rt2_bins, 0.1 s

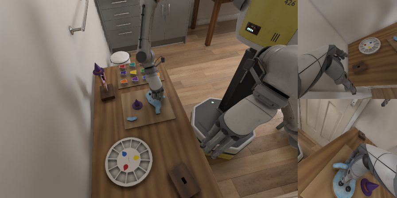R 592 -154 40, 0 0 -100, 22 98 0, 12, tips 16 31 122, 18 71 123, 7 47 80, -11 43 71. L 631 239 277, 0 0 -100, -100 0 0, 104, tips 9 10 133, 25 -112 135, 6 -113 135, -11 -113 131. Camera 886 307 689, -29 -57 -77, -85 52 -7

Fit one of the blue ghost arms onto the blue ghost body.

0 127 128 129 127 128 129 226 128 128 128 128 128 128 128 128 128 128 128 128 128 128 128 128 128 128 0 128 128 128 128 128 128 128 128 128 128 128 128
